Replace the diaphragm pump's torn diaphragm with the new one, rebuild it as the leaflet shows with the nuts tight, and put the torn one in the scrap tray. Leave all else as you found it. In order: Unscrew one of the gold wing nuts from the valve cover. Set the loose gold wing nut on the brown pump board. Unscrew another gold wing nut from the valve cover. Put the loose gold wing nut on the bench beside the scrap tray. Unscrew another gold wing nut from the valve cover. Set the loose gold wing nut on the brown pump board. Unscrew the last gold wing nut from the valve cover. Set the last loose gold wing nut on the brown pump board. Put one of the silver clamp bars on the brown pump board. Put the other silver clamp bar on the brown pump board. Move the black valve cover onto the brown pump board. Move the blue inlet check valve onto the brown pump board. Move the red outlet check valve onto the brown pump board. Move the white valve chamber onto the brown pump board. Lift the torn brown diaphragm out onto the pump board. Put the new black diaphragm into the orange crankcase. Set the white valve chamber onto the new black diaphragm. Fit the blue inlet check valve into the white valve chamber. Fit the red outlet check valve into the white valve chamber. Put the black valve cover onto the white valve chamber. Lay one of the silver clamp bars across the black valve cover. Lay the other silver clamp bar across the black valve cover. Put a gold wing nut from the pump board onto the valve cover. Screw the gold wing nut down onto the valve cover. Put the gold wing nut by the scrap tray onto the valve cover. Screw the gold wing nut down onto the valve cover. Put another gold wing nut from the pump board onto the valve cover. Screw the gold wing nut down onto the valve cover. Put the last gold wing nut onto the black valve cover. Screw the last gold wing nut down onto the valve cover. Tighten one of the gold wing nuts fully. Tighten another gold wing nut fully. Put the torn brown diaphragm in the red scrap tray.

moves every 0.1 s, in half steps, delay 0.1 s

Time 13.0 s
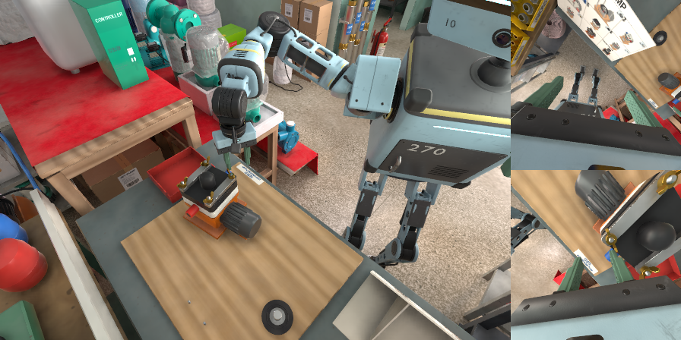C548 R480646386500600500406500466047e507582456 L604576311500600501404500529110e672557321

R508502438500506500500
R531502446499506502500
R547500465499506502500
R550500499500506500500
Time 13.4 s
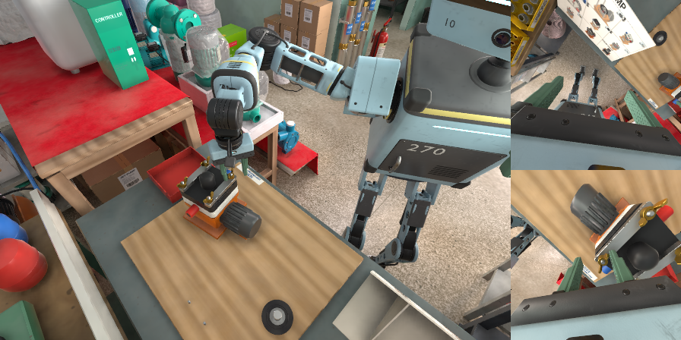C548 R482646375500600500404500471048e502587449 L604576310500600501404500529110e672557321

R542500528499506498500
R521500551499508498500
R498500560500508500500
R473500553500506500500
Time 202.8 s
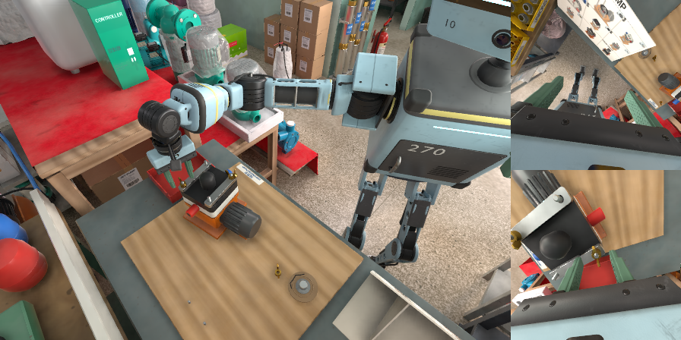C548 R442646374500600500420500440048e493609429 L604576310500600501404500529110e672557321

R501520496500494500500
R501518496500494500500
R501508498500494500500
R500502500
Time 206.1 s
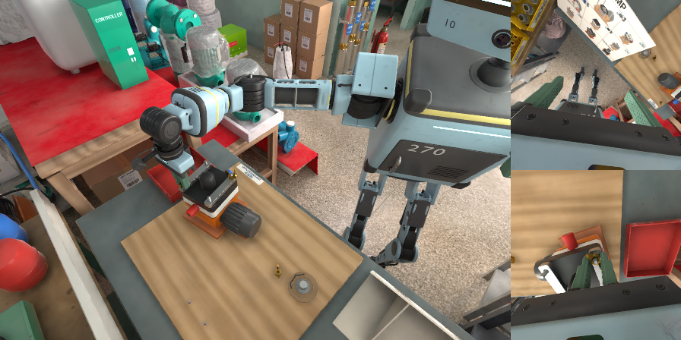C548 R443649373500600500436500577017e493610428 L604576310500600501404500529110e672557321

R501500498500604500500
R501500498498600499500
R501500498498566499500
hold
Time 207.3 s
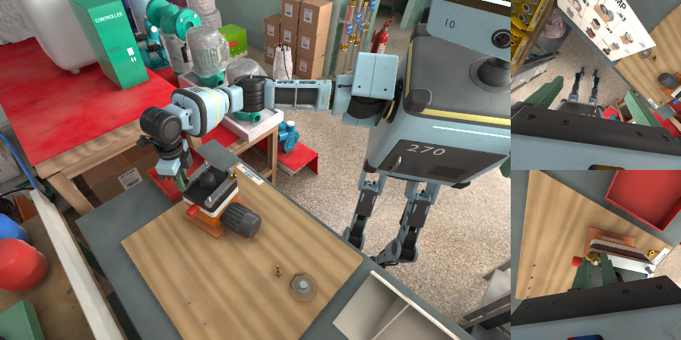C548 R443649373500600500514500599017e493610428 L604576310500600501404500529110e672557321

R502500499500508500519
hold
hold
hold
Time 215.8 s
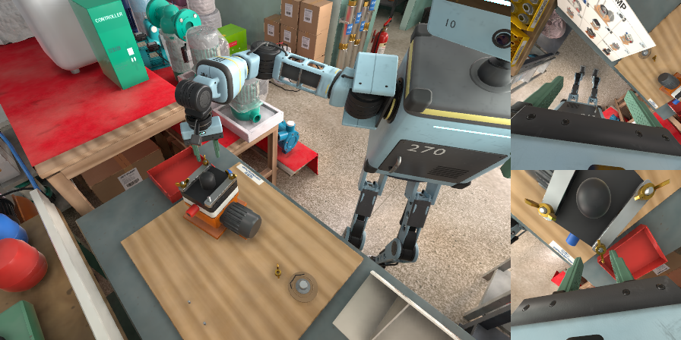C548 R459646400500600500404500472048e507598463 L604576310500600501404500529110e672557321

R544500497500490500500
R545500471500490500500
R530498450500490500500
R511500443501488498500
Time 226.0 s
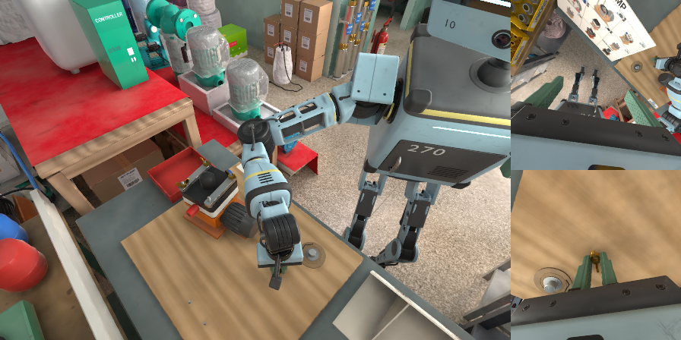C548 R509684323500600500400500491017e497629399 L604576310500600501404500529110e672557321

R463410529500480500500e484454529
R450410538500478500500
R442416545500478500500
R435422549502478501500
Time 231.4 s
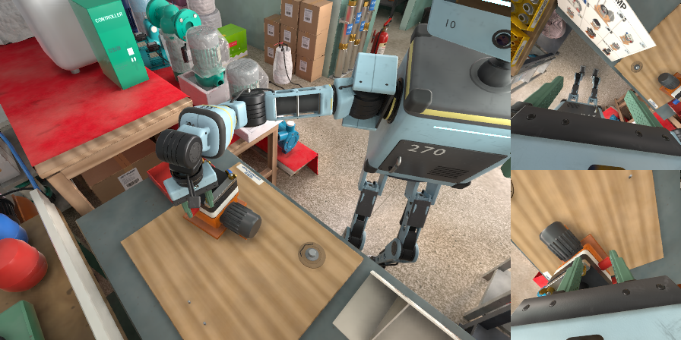C548 R456646349500600501415501447048e493613412 L604576310500600501404500529110e672557321

R470502550498492501500
R493502556500490500500
R520502547500490500500
R541500524500490500500
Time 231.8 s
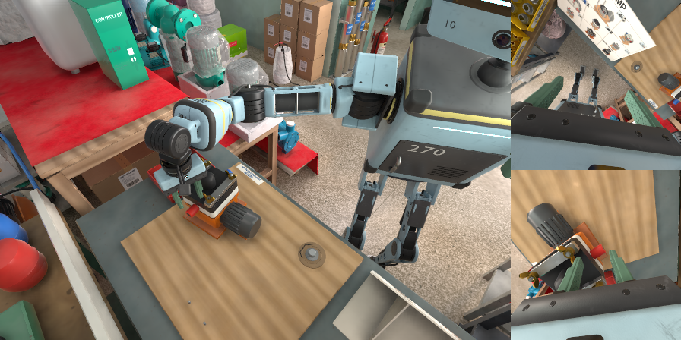C548 R452646358500600500419500441047e493611423 L604576310500600501404500529110e672557321

R554500500502490501500
R553500473502490501500
R542500453501490498500
R520500443501490498500e498506452
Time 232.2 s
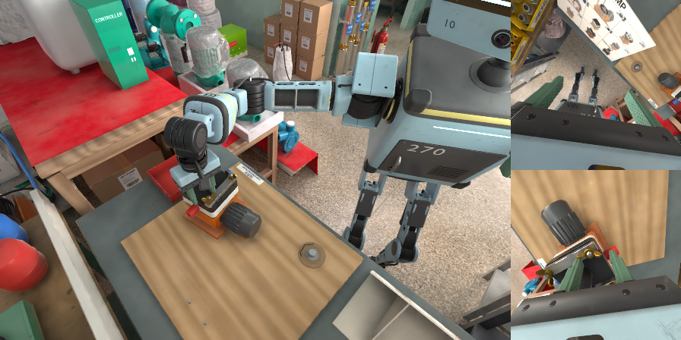C548 R462646357499600500423499436048e493612423 L604576311500600501404500529110e672557321

R496498447500490500500
R470498465500490500500
R454500486498490499500
R447500513498492499500
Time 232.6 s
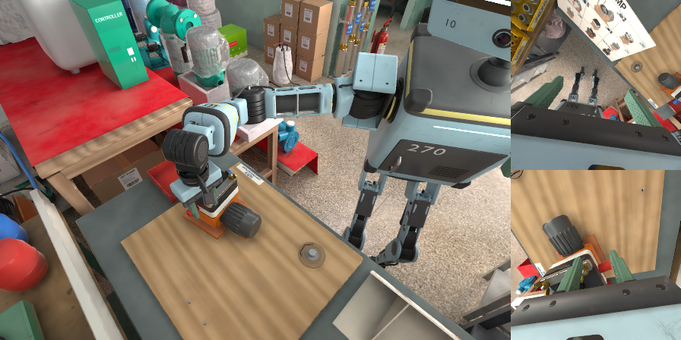C548 R460646348500600500429501430048e493612413 L604576310500600501404500529110e672557321

R453500535499492502500
R474500551501490502500
R498502553500490500500
R524502540500490500500
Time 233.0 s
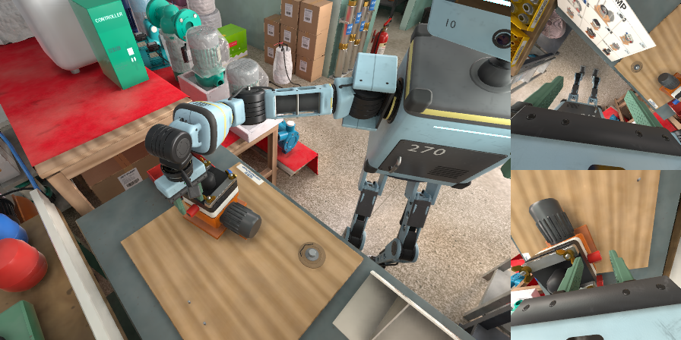C548 R453646355500600500434500425047e493611419 L604576310500600501404500529110e672557321

R544500520500490500500
R557500495502490501500
R557500472502490499500
R540500453
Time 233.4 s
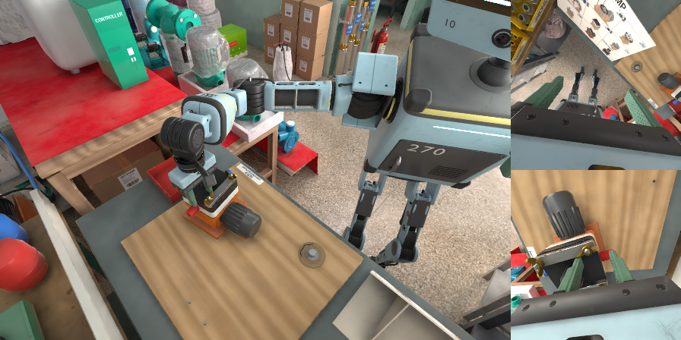C548 R461646357499600500439499421047e493611424 L604576311500600501404500529110e672557321

R519500453
R498500501
R486500552
R488500553
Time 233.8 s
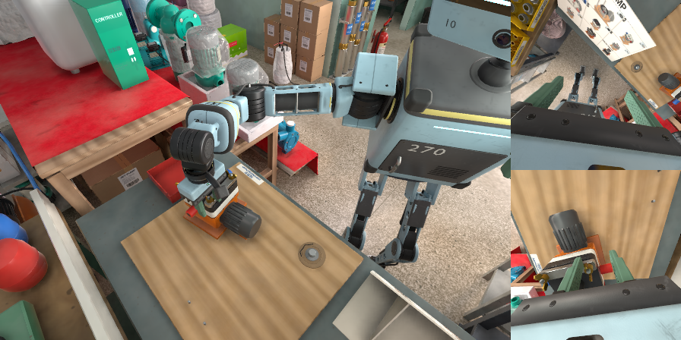C548 R464646353500600501440501420048e493611424 L604576310500600501404500529110e672557321

hold
hold
hold
R500500500
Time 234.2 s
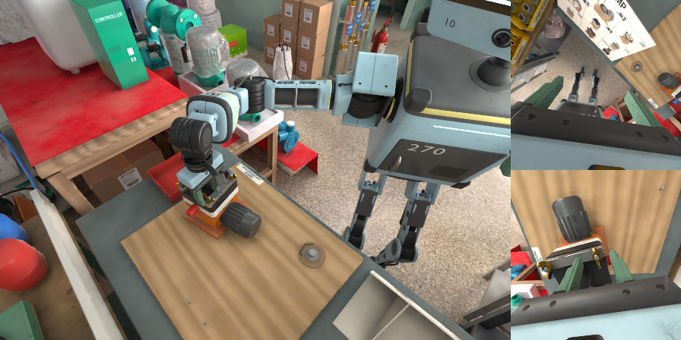C548 R463646358500600500440500420048e493610427 L604576310500600501404500529110e672557321

hold
R499498504
R499500502
hold
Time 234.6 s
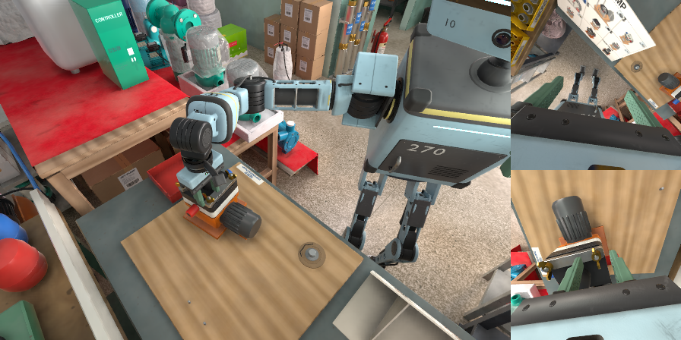C548 R463646359500600500440500420048e493610427 L604576310500600501404500529110e672557321

hold
hold
R500510500500496500487
R500520500500494500500
R500518500500492500500
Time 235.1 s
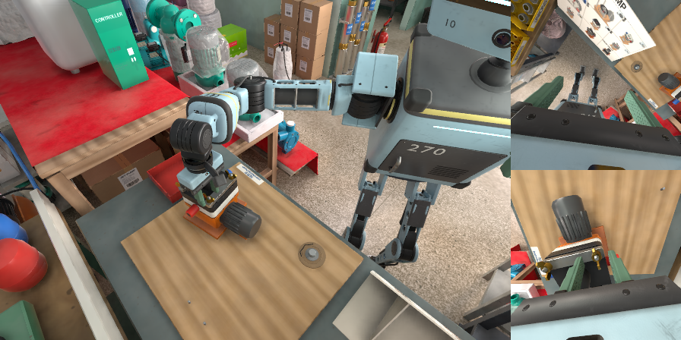C548 R463648359500600500442500418035e493610427 L604576310500600501404500529110e672557321

R500510500500492500500
hold
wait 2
R500500500500500500465
hold
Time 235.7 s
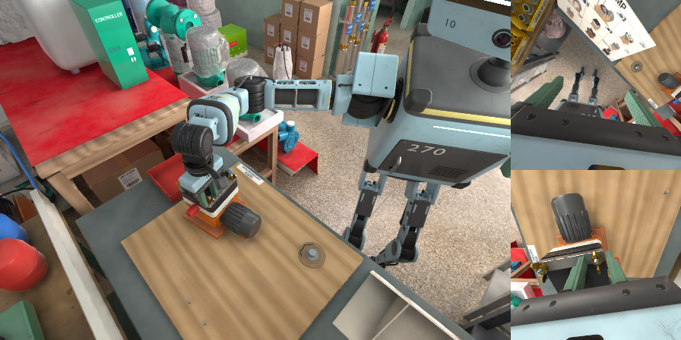C548 R463650359500600500445500416035e493610428 L604576310500600501404500529110e672557321

hold
R500500500
hold
R501500502500500500500
R501500502500522500500
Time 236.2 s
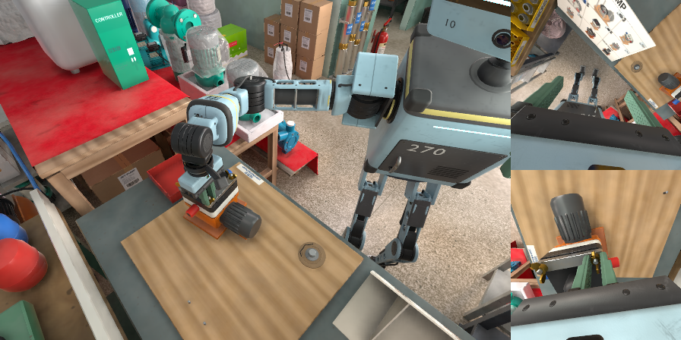C548 R463650358500600500445500416017e493610428 L604576310500600501404500529110e672557321

R501500502500560500500
R501500502500588500500
R501500502500598500500
R501500502501600498500
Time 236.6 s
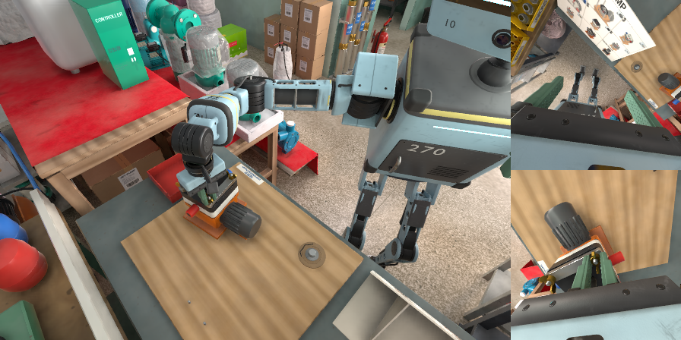C548 R463650358499600500414499449017e493610428 L604576310500600501404500529110e672557321

R501500502501600498500
R502500501501578498500
R502500501500540500500
hold
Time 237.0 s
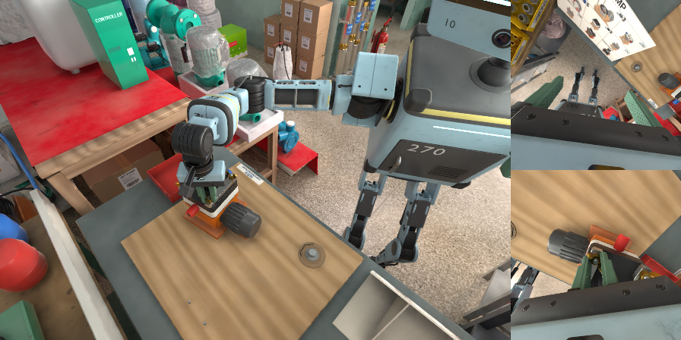C548 R463650359500600500400500508017e493611428 L604576310500600501404500529110e672557321

hold
hold
R500500500501542498500
R500500500501586498500
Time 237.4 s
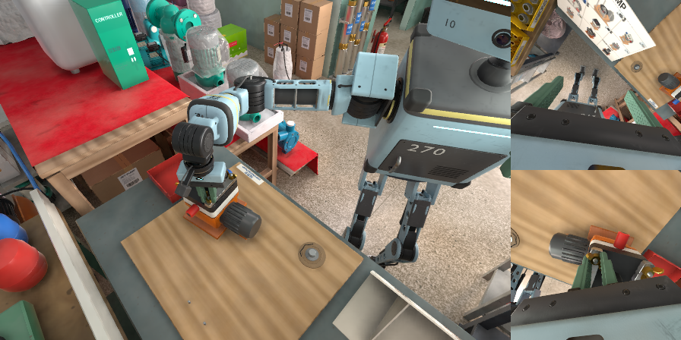C548 R463650359500600500401500513017e493611428 L604576310500600501404500529110e672557321

R500500500500604500500
R500500500500606500500
R500500500500608500500
R500500500500600500500
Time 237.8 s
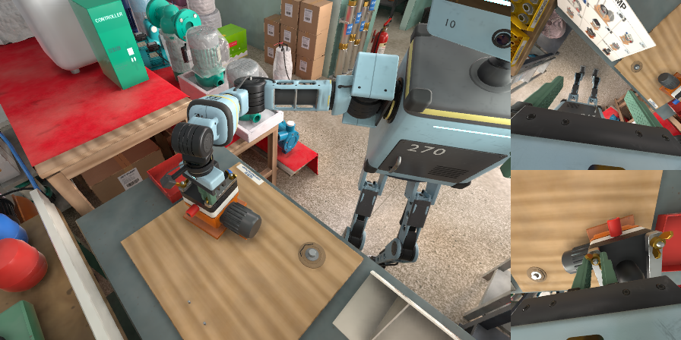C548 R463650358500600500435500576017e493611428 L604576310500600501404500529110e672557321

R499500502500566500500
R499500502500530500500
hold
hold
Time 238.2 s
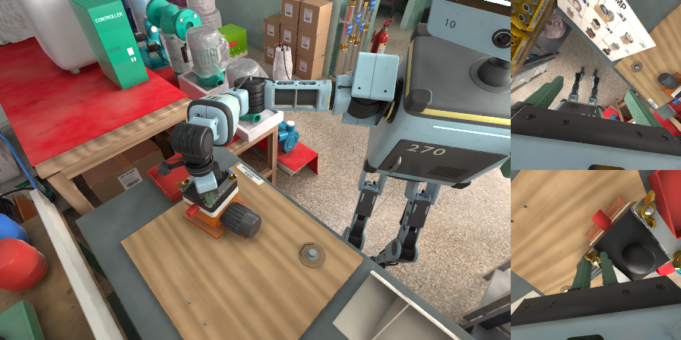C548 R463650358500600500465500594017e493611428 L604576310500600501404500529110e672557321

hold
R499500502500508500518
hold
hold
hold
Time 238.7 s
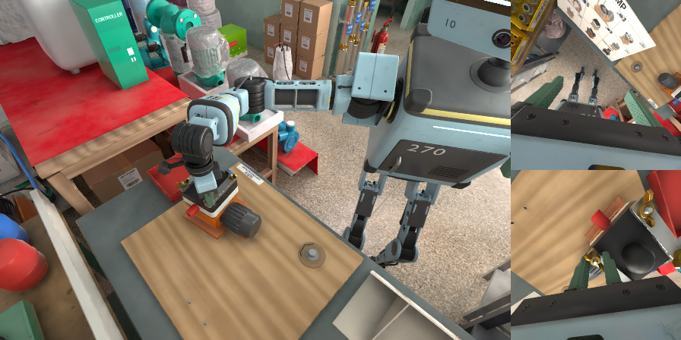C548 R463650359500600500467500594036e493611428 L604576310500600501404500529110e672557321

R501500498
hold
hold
hold
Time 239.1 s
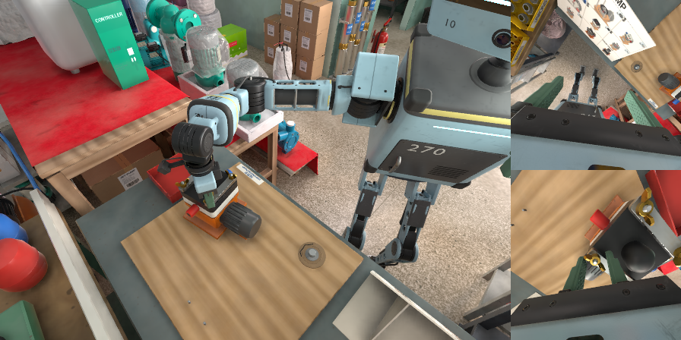C548 R463650359500600500468500595036e493611428 L604576310500600501404500529110e672557321

hold
hold
R501500498
hold
R501500498
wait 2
R499470502500494500500
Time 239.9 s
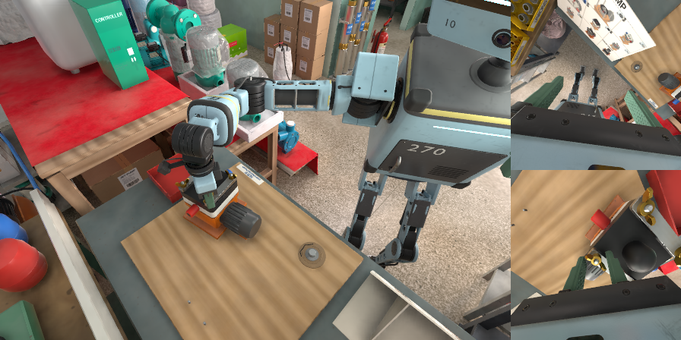C548 R463650358500600500468500595036e493611427 L604576310500600501404500529110e672557321

R499442504500482500500
R497442518500456500500
R494460531502430501500
R490474543502418501500
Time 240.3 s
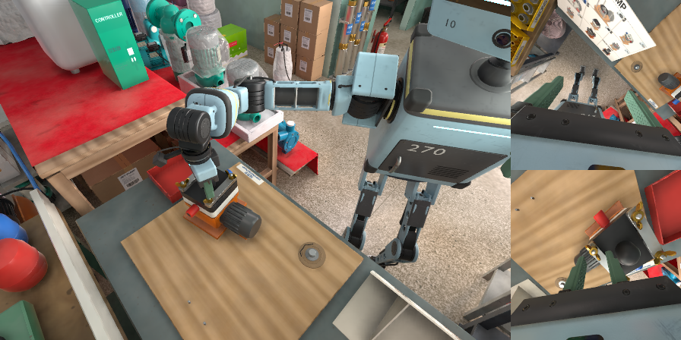C548 R462639362500600500441500581036e493610428 L604576310500600501404500529110e672557321

R491484547500416500500
R490490551500416500500
R490494551500416500500
R490500553500416500500
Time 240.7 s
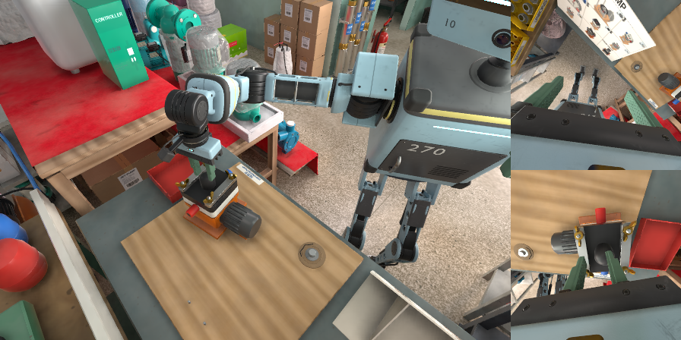C548 R460636372500600500405500531036e495606437 L604576310500600501404500529110e672557321

R490502553500416500500
R490504553500416500500
R490508551500416500500e516484542
R491512549500416500500e516488540
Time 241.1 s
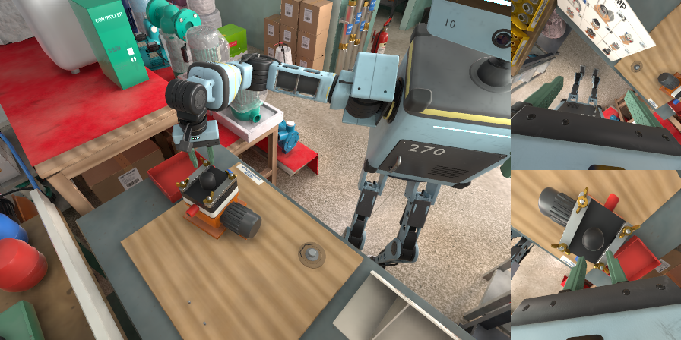C548 R458637384500600500405500470036e499601447 L604576310500600501404500529110e672557321

R489516547500416500500e517488538
R491522539500416500500e516488533
R494528529500422500500e512492524
R498518514500452500500
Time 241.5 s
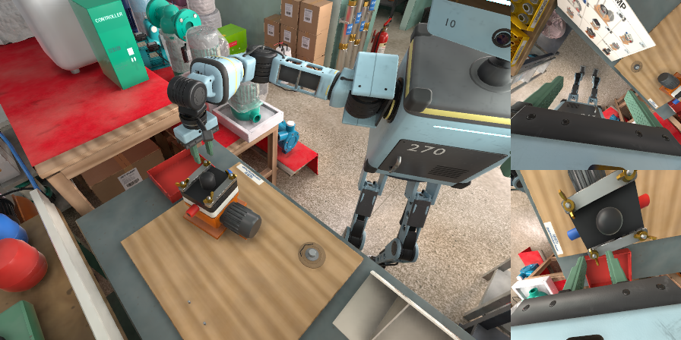C548 R457642392500600500439500421036e502599454 L604576310500600501404500529110e672557321

R499506504500482500500
hold
hold
R499524502
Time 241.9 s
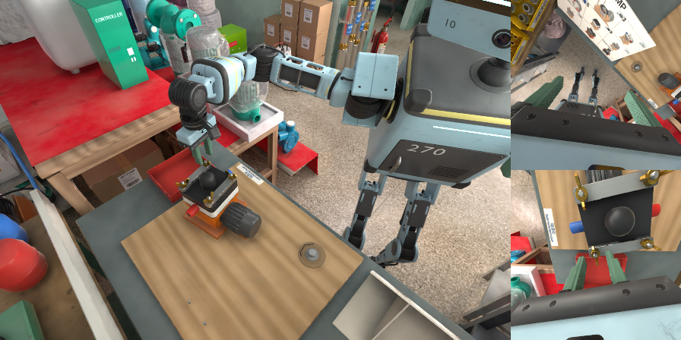C548 R456642393500600500446500416036e502599454 L604576310500600501404500529110e672557321

R499544502
R499538502
R499518502
hold
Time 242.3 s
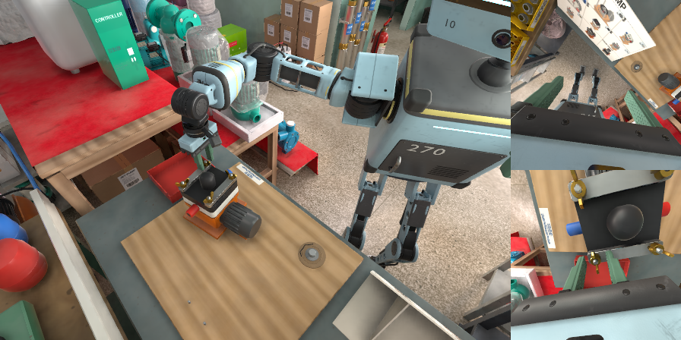C548 R456649393500600500446500416036e502598455 L604576310500600501404500529110e672557321

R500500500
R500500500500500500464
hold
hold
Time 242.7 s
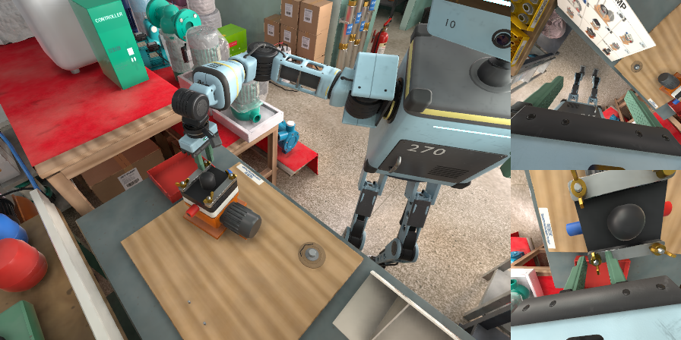C548 R456649393500600500446500416019e502598455 L604576310500600501404500529110e672557321

hold
R500500500500506500500
R500500500500540500500
R500500500500576500500
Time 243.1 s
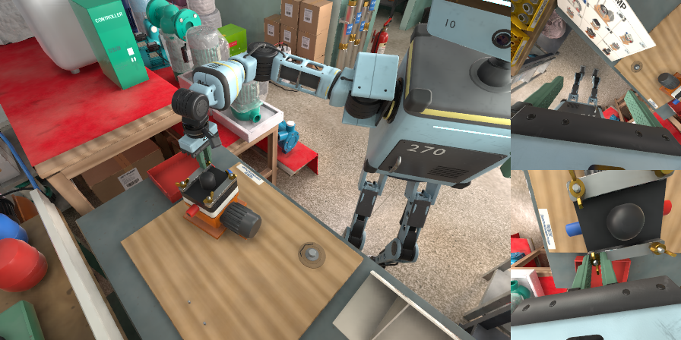C548 R456649393500600500436500423017e502598455 L604576310500600501404500529110e672557321

R500500500500592500500
R500500500500598500500e500500500
R500500500501598498500
R500500500501592498500
